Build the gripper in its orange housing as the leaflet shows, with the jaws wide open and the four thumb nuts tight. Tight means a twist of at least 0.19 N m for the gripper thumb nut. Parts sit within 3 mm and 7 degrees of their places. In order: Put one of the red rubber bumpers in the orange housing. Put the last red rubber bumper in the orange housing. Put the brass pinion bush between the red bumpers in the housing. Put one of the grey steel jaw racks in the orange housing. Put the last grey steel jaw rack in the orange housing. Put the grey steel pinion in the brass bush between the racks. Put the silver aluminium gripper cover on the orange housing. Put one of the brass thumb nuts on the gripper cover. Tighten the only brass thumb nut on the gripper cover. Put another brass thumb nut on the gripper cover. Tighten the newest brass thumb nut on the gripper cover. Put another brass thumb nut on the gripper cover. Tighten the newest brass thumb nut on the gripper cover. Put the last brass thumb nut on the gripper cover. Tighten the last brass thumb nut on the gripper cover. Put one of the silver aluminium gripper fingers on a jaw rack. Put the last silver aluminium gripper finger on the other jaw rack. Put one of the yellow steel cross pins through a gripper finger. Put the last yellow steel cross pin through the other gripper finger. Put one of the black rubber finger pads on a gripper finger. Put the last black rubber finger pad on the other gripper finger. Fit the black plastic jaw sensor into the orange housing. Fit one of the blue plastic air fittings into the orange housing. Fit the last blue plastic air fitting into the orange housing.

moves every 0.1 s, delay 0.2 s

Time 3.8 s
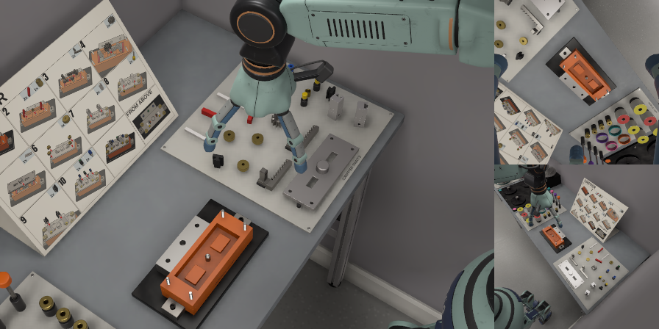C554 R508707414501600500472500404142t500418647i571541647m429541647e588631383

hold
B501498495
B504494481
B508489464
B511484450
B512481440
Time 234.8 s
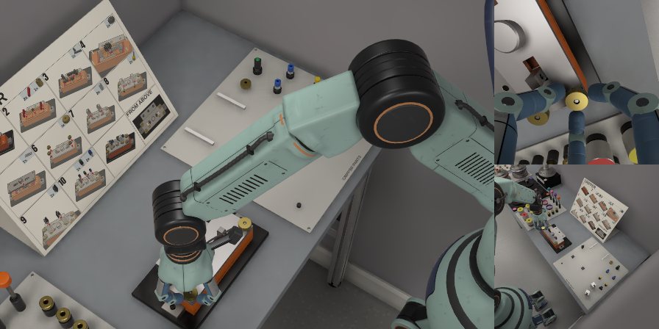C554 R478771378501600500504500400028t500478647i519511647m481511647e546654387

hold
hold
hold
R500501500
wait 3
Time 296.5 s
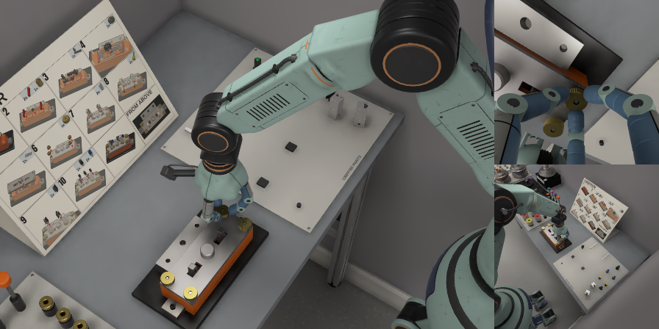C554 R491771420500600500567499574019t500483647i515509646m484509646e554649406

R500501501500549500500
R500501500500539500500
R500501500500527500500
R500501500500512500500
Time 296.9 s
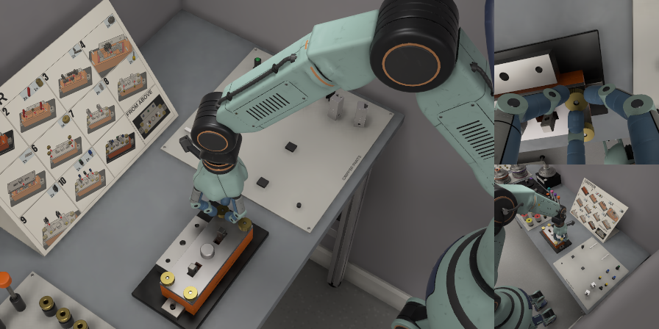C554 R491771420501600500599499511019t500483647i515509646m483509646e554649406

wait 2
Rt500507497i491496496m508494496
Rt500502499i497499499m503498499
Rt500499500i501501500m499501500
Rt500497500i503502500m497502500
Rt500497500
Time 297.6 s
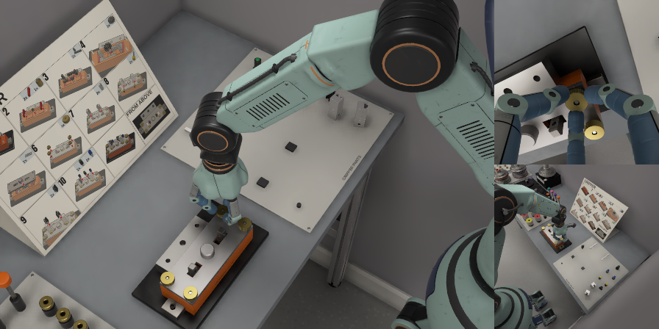C554 R491771420501600500600499500022t500482647i516510647m482510647e554649406

hold
R500500500500498500500t500498500m501500500
R500497500500488500500i501500500m501500500
R500495500500475500500
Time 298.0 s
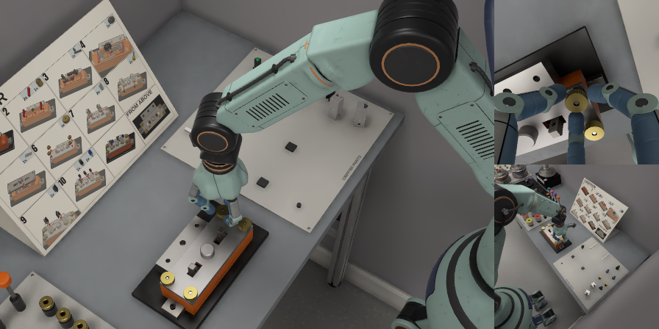C554 R491771420501600500600499502027t500479647i518511647m480511647e553649406

R500497500500460500500i501500500
R500499500500450500500
R500500500500446500500
R500500500500445500500
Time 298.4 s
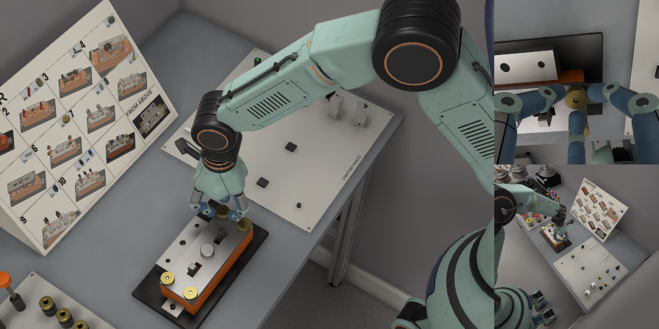C554 R491770420501600500585499553028t500478647i519511647m481511647e554649406

R500500500500446500500
R500500500500445500500
R500500500500446500500
R500500500500446500500
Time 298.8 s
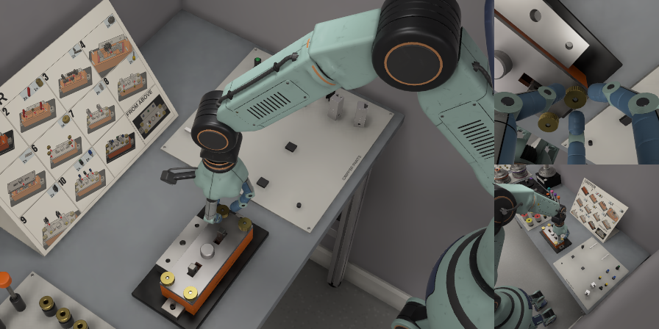C554 R491770420500600500518500598028t500478647i519511647m481511647e554649406

R500500500500446500500
R500500500500446500500
R500500500500445500500
R500500500500446500500
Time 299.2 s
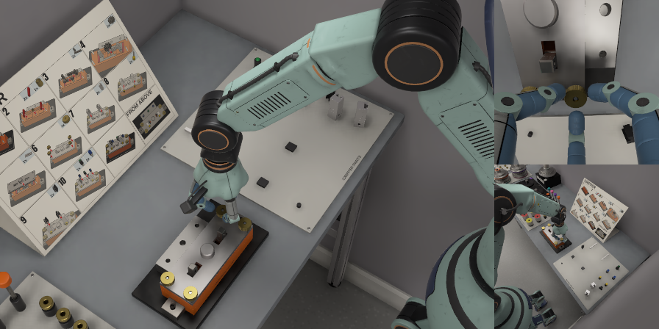C554 R491770420500600500441500581028t500478647i519511647m481511647e554649406

R500500500500446499500
R500500500500446499500
R500500500500446500500
R500500500500445500500
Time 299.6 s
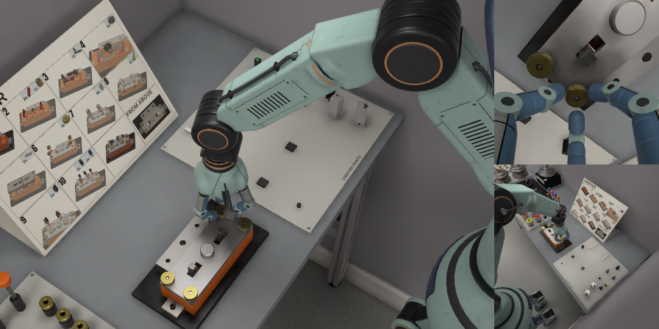C554 R491770420501600500401501513028t500478647i519511647m481511647e554649406

R500500500500445500500
R500500500500448500500
R500502500500456500500
R500504500500467500500
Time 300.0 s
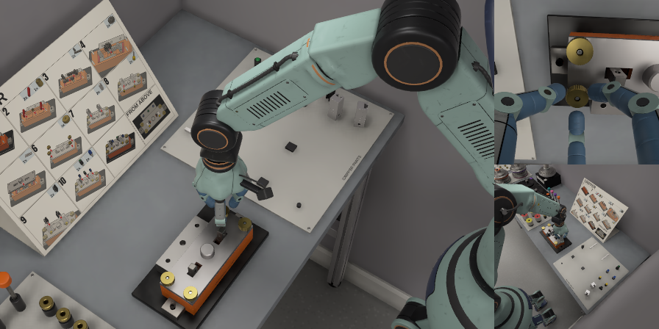C554 R491770420501600500423500436028t500478647i519511647m481511647e554649406

R499504500500482500500
R500502500500494500500
R500500500
hold
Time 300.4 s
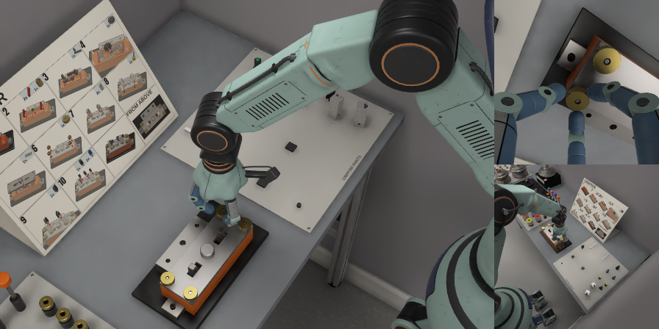C554 R491771420501600500446500416028t500478647i519511647m481511647e553649406

Rt500505500i496497500m504498500
hold
Rt500505500i496497500m504498500
Rt500500499i500500499m504497500
Rt500506497i493496496m506496497
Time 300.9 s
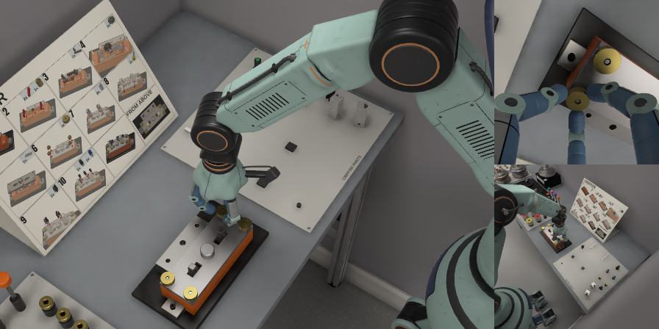C554 R491771420501600500446500416022t500482647i517510647m484509647e553649406

Rt500516492i480488488m518489489
Rt500521490i474485484m524487484
hold
R500500500500502500500
R500500500500512500500
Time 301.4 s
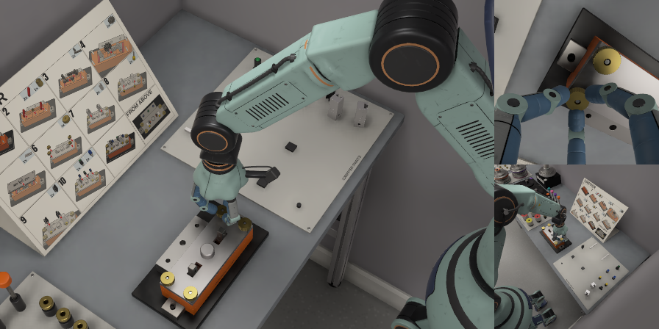C554 R491771420501600500446500416018t500484646i516510646m486508646e553649406

R500500500500525500500
R500500500500539500500
R500499500500549500500
R500499500500554500500t500520489i474486483m523485483
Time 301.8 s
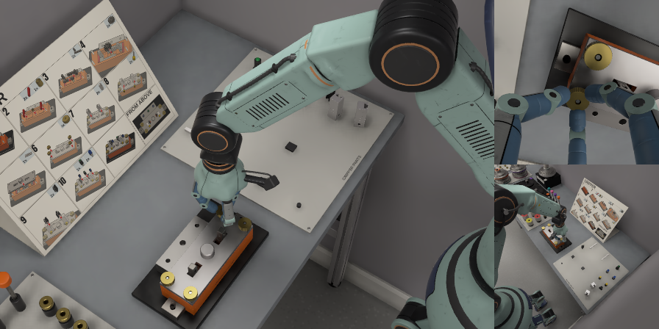C554 R491771420501600500426500433018t500484646i516509646m486509646e553649406

R499500500500555500500t500522487i470484480m526483480
R499500500500556500500t500525485i468483476m528482477
R499499500500555500500t500526484i466482475m529482476
R499499500500554501500
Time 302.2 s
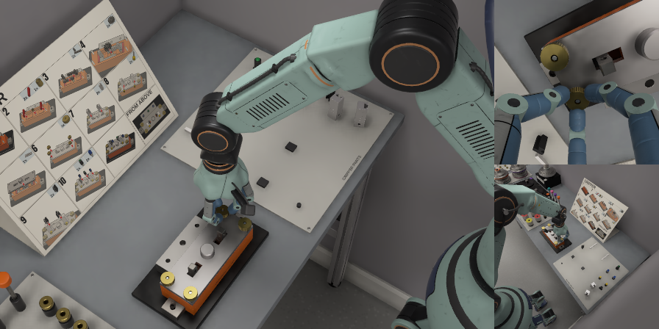C554 R491771420501600500402501518018t500484646i516508646m487508646e553649406

R499499500500555501500i467483476
R499499500500555500500
R498499500500556500500
R498499501501555500500
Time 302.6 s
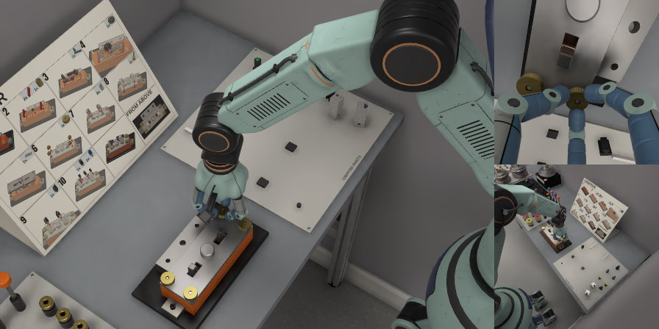C554 R492771420501600500446501584017t500484646i516508646m486508646e553649406

R499499501501552500500
R499499501500543501500
R499499501500535501500
R499499501500529500500
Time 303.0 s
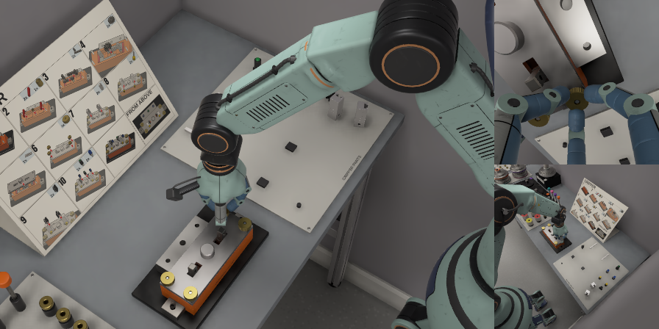C554 R492771420501600500518500598017t500484646i515508646m486508646e553649406

R499499502500524500500
R499499502500520500500
R499499502501517500500
R499499502501514500500
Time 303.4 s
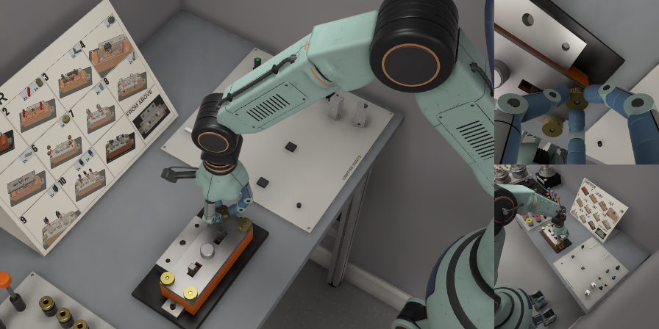C554 R492771420501600500553500584017t500484646i516508646m486508646e553649406

R499499502500512500500
R499499502500511501500
R499499502500510501500i467484476m529480476
R499499502500509500500
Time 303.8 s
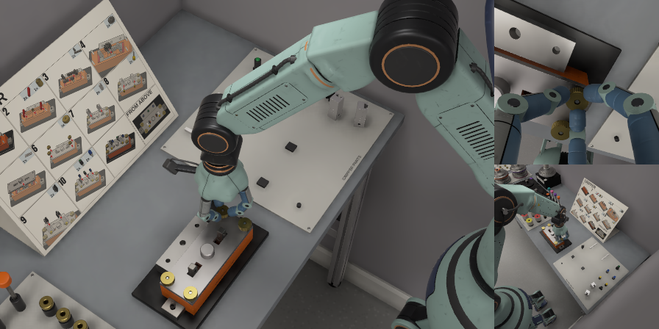C554 R491771420500600500569500573017t500484646i516507646m487509646e553649406

R499499502500508500500
R499499502500508500500
R499499502500507500500i466486476m528479476
R499499502501505500500
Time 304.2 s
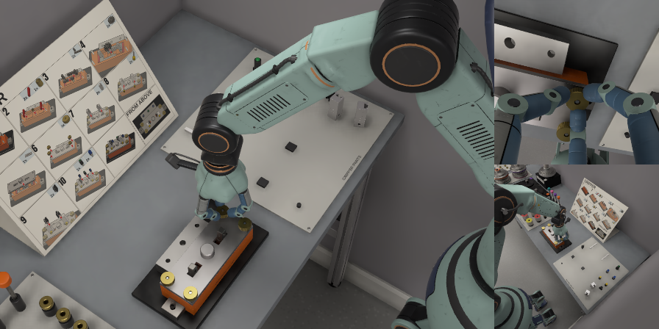C554 R491771420500600500578500563017t500484646i516507646m487509646e553649406

R499499502501504500500
R499499502500503500500
R499499502500503500500
Ri466487476m527477476
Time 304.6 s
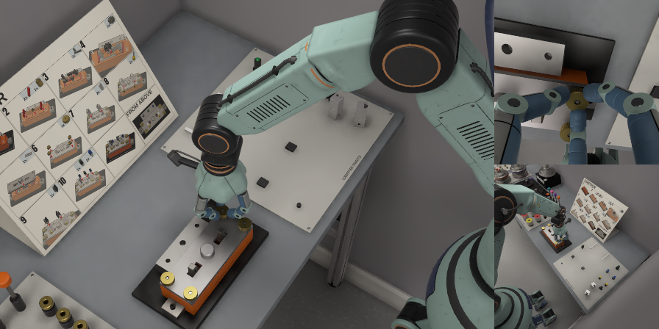C554 R491771419500600500581500558017t500484646i516507646m487510646e553649406

R499499502500502500500
R499499502500503500500
R499499502500503500500
R499499502500503500500
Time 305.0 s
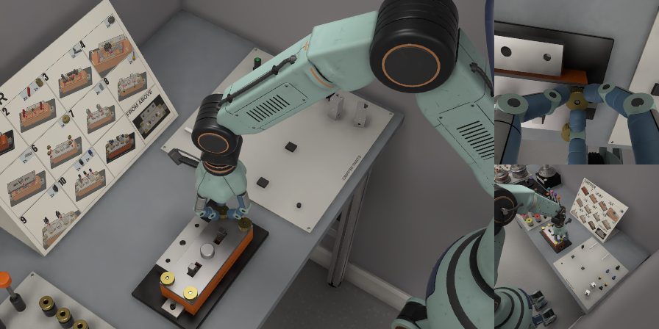C554 R491771420501600500584499555017t500484646i516507646m487509646e553649406

R499499502500503500500
R499499502500503500500t501526484i465488477
hold
R499499502500502500500
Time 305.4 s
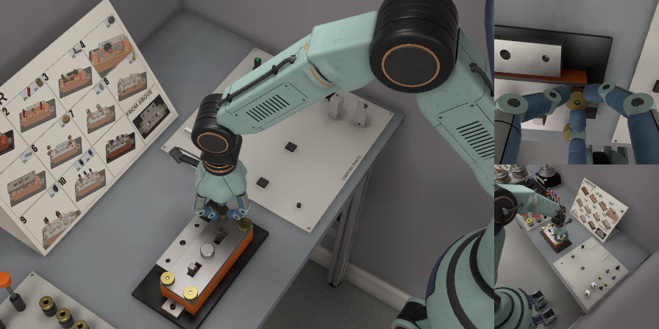C554 R491771420501600500586499551017t500484646i516507646m487509646e553649406

R499499502500503500500
R499499502501503500500t501526484i465488476m527476475
R499499502501503501500
R500499502500503501500
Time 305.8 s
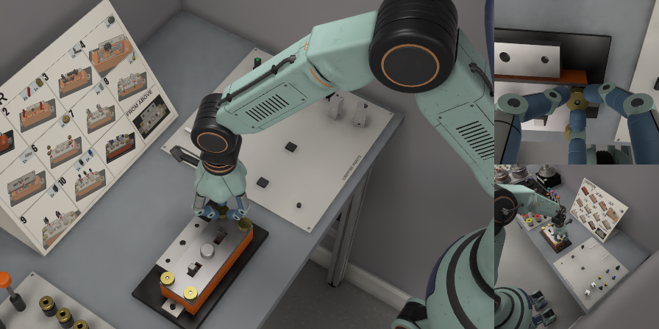C554 R491771420501600500587499549017t500484646i516508646m486509646e553649406

R500499502500503500500
R500499502500503500500
R500499502500503500500
R500499502500503500500
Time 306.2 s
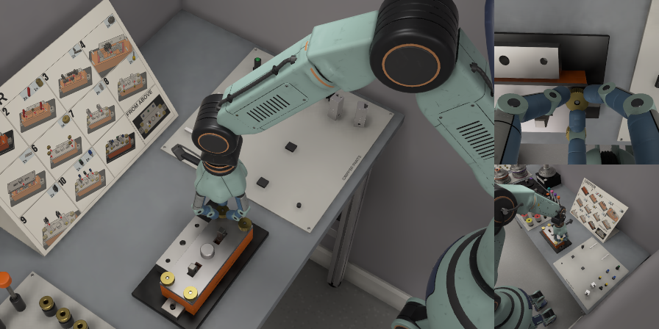C554 R491771420500600500589500545017t500484646i515508646m486509646e553649406

R499499502500503500500
R500499502500503500500
R500499502500503500500
R500499502500503500500
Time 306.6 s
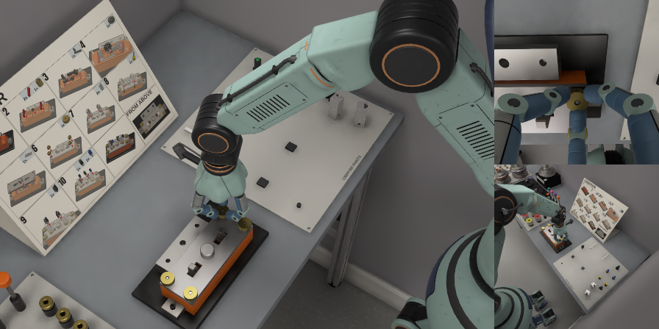C554 R491771420500600500591500542017t500484646i515508646m486509646e553649406

R500499502500503500500
R500499502500503500500t501526484i465489477m527475475
R500499502500503500500
R500499502500503500500
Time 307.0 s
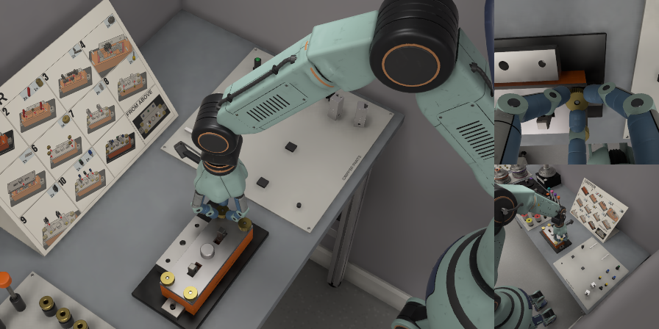C554 R491771420500600500592500538017t500484646i515508646m486509646e553649406

R500499502500503500500
R500500500500499500500
hold
R500500501500500500500
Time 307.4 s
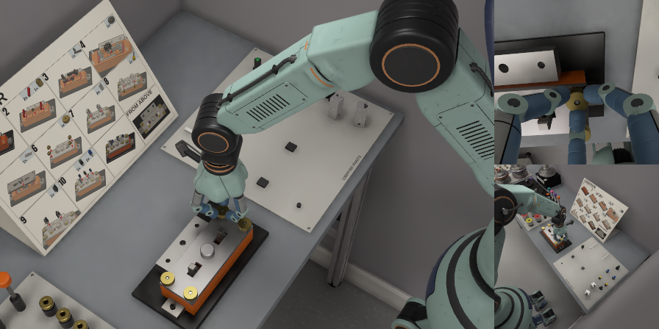C554 R491771420500600500593500537017t500484646i515508646m486509646e553649406

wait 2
Rt501519490i474491485m521481484
Rt500506498i492498497m506494497
Rt500499500i501501500m499500500
Rt500497500i503502500m497501500
Rt500497499m497501499
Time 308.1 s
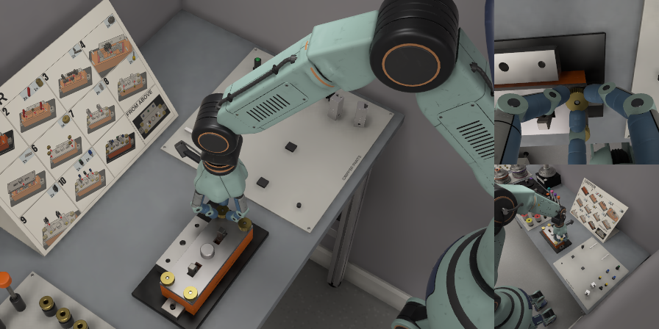C554 R491771420500600500593500537020t500482647i517508647m485510647e553649406

Ri502502500
hold
Rt500499500m499500500
Rt500498501m499500501
Rm499500501
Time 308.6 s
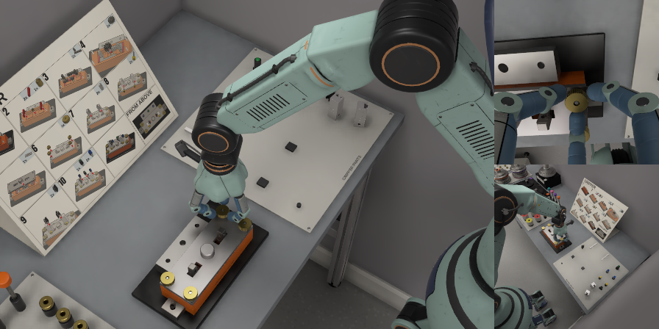C554 R491771420500600500593500537028t500478646i519511647m481511646e553649406

hold
Rm499500500
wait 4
R500501500
hold
hold
R500498500t500499500i501501500
R501491500500499500500t500495500i505503500m496502500
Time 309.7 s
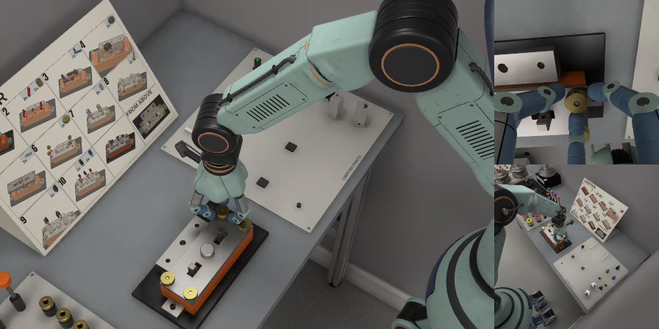C554 R491772420500600500593500537029t500478647i519511647m480511646e553649406

R503484503500496500500t500495500
R512480514500487500500i503502500
R522479527500477500500
R532486539500468500500
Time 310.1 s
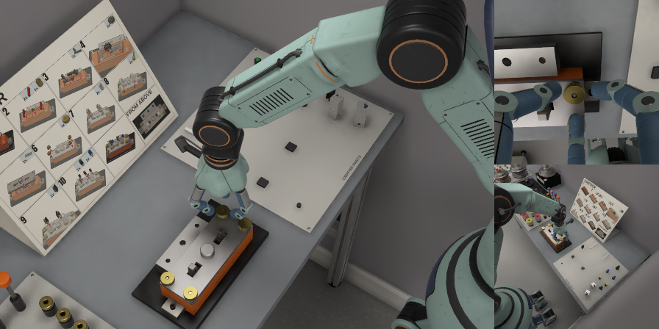C554 R493766422500600500589500545038t500473647i523513647m477513646e557646406

R539494547500462500500
R541499550501458499500
R541501550501457499500
R541502549501456499500
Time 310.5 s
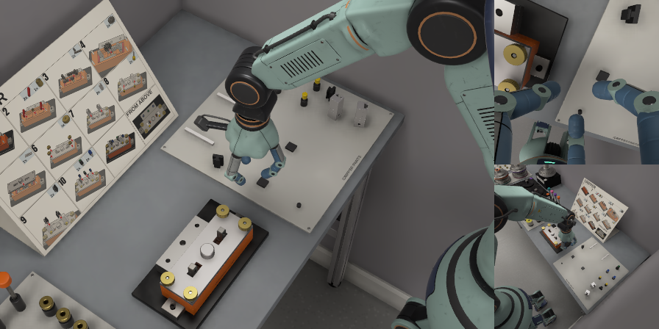C554 R509762441500600500553500585038t500473647i524513647m476513646e567641413

R542503550501454499500
R542502550501454500500
R541502550500456500500
R541502550501459499500
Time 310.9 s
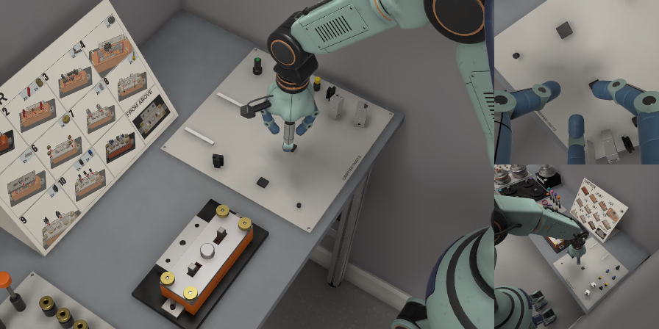C554 R527763463500600500489500599038t500473647i524514647m476513646e574640420

R541503549501461499500
R538505546501466499500
R533507540501473499500
R522512527501482499500
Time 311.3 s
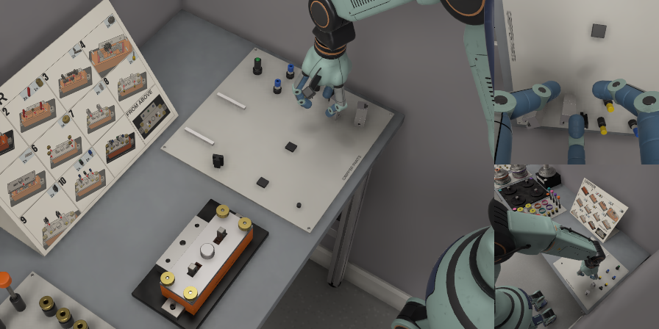C554 R545764483500600499437500577038t500473647i524514647m476513646e579642430

R510515513501491499500
R503511504501496499500
hold
hold
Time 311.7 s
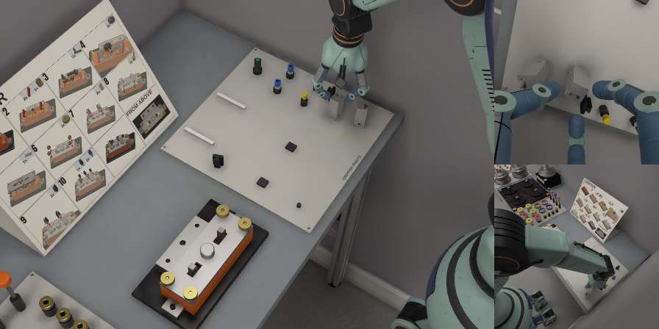C554 R551769491500600500424501565038t500473647i524514647m476513646e580646436

hold
R499506501
R498512501
R498514501
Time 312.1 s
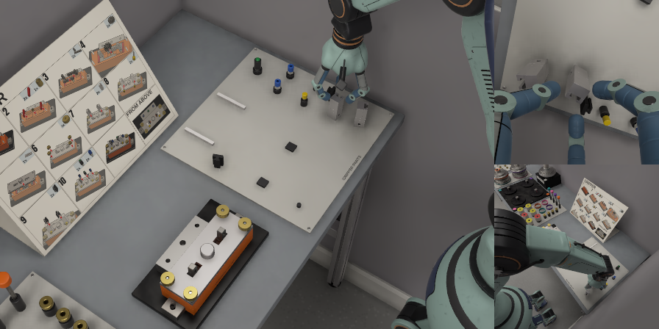C554 R551770491501600500424500565038t500473647i524514647m476513646e580646436

R499511500
R500506500
hold
hold
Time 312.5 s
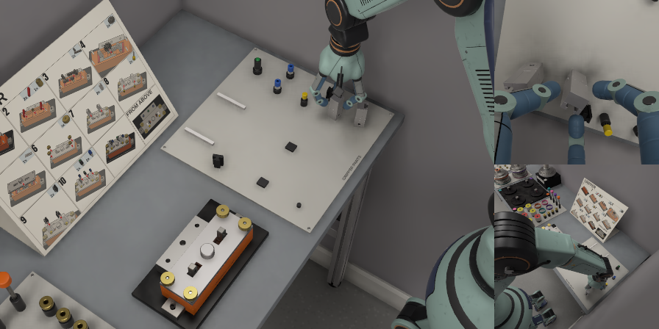C554 R550775491501600500424501565038t500473647i524514647m476513646e578648439

Rt500505500i496498500m504498500
hold
Rt500505500i496498500m504498500
Rt500505500i496497500m504498500
Rt500505500i496497500m504498500
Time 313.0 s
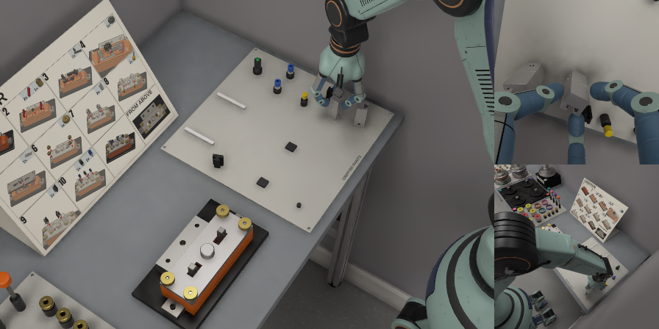C554 R550775491501600500424501565030t500478647i520512647m480512647e578648438

Rt500505500i496497500m504498500
Rt500501500i499500500m501500500
Rt500503498i495498497m505497497
Rt500506497i491495495m509495495
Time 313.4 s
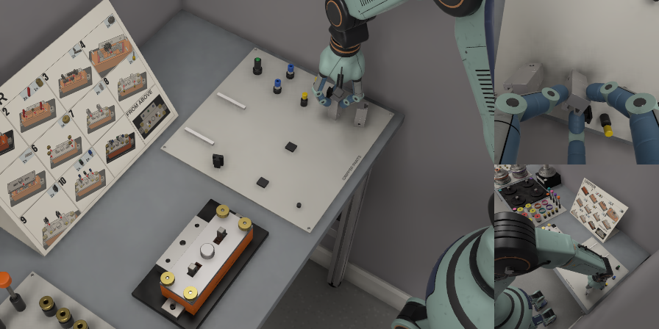C554 R550774491501600500424501565023t500482647i518510647m482510647e578648438

Ri491496496
hold
Rm508497497
hold
